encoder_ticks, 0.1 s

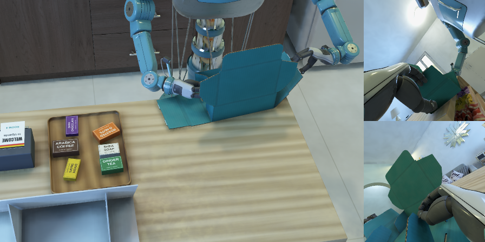R joints 17 17 -20 54 139 -59 -53, 462 -103 866, -4 100 -8, 96 6 28, 2, tips 16 42 122, 21 55 124, 5 62 124. L joints 16 31 -11 59 130 -86 -111, 413 226 879, 19 -81 -55, -13 54 -83, 53, tips 15 -13 125, 21 -80 126, 4 -81 125. Torso joints 369. Base. Camera 1845 -529 2222, -67 16 -73, 18 98 5
2244,2241,1819,2667,3632,1377,1443,2,16,42,122,21,55,124,5,62,124,2231,2402,1926,2720,3525,1069,789,53,15,-13,125,21,-80,126,4,-81,125,369,0,0,2048

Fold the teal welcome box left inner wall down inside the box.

2246,2242,1816,2661,3631,1377,1448,1,16,42,122,21,55,124,4,62,124,2252,2390,1932,2630,3530,1024,736,53,15,-13,125,21,-80,126,4,-81,125,369,0,0,2048
